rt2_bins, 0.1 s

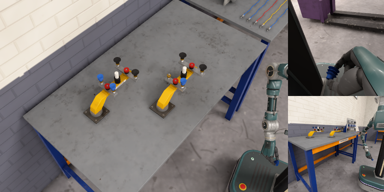R 35 -16 506, -61 10 -79, 16 99 0, 12, tips 16 29 124, 16 67 125, 7 45 63, -10 43 56, -22 41 51. Base. Camera 373 950 2155, 29 -50 -82, -88 -48 -2

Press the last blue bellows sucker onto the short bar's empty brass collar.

0 128 128 135 128 128 128 255 128 128 128 128 128 128 128 128 128 128 128 128 128 128 128 128 128 128
